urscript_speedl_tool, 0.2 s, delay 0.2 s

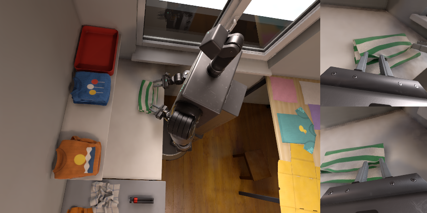R 156 1388 694, -88 47 -5, -5 0 100, 32. L 137 1389 485, -72 45 53, 59 0 81, 32. Base. Camera 1434, 13 93 33, 99 -14 0

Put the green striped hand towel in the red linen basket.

speedl(in_tool([0.013, 0.000, -0.072, 0.02, -0.19, -0.17]), a=5) # right
rq_move(181) # right
speedl(in_tool([0.016, 0.009, -0.068, -0.05, -0.21, 0.16]), a=5) # left
rq_move(181) # left
set_base([0.000, 0.000, 0.00])
